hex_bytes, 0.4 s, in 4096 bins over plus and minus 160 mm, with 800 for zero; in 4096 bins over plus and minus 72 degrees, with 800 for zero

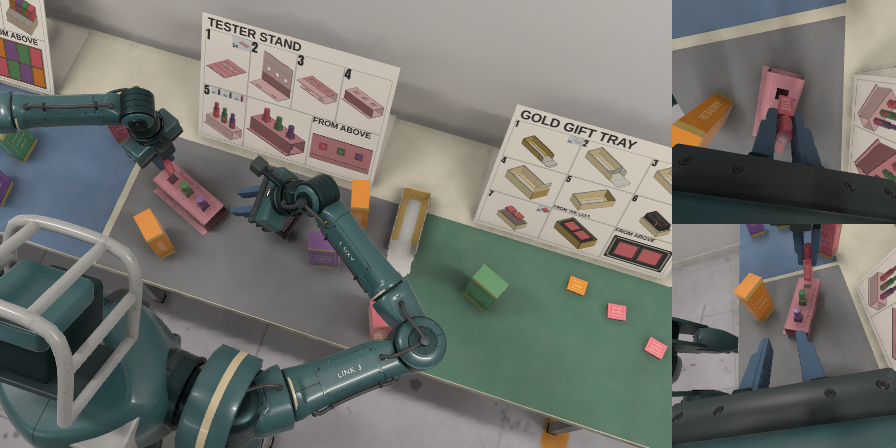R -185 1241 507, -72 66 21, 29 2 96, 28. L -360 1311 632, 0 100 -1, 66 0 75, 17. Base. Camera 1445, 0 94 35, 100 0 0

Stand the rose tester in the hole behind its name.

800800800800800800BDC8027CE8328037FB804FED800800800
